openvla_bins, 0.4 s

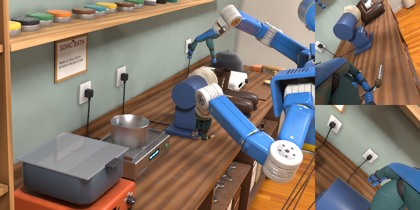R 193 -202 2084, -7 95 32, -87 -21 44, 96, tips 15 -12 123, 21 106 124, 4 106 125. L 157 124 1725, -7 95 30, 13 31 -94, 0, tips 18 -36 105, 19 -55 108, 7 -45 63. Camera 812, 7 -95 -32

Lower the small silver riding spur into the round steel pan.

128 128 128 128 128 128 255 128 128 128 128 128 128 128 128 128 69 87 143 119 99 114 0 128 128 128 128 128 128 128 128 128
